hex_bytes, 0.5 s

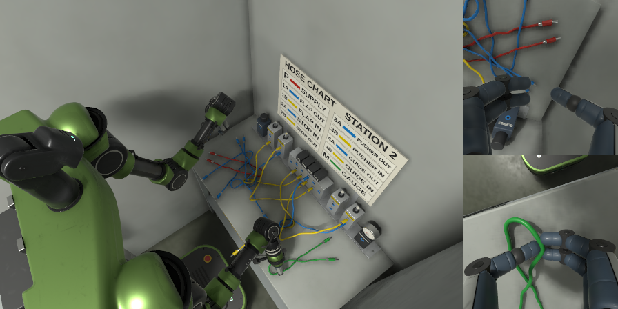R 48 1263 255, 0 100 -1, -37 1 93, 0, tips 0 -8 130, 12 8 130, -12 8 132. L -171 1094 819, 0 100 0, -74 0 67, 24, tips 0 21 130, 12 -20 131, -12 -20 131. Base. Camera 1277, -8 85 52, 100 10 0

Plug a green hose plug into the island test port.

7FB80082F7F77FF81FFFF8007C08098008237FC80083A806800800800800800800CF8800800800800800800800800800800800800
